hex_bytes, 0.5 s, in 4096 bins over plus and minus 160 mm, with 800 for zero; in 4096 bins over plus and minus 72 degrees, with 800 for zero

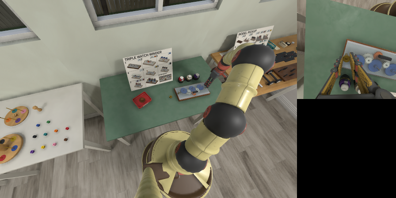R 529 805 577, 0 100 0, -85 0 -52, 23. Base. Camera 887, 0 88 47, 100 0 0

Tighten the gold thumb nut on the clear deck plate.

7FB7FD7F88007FEE4BDCD800800800
